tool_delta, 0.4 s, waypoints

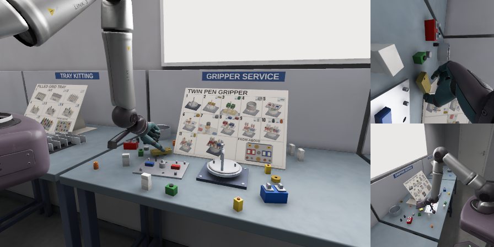R -100 273 747, 66 70 25, -36 0 93, 26, tips 15 19 124, 15 75 125, 6 43 74, -10 41 66, -21 39 60. Base. Camera 311, 0 23 97, 100 -1 0

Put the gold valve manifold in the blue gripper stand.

R512500512500500501499t500500500i500500500m499500500r499500500l500500500 B500501500
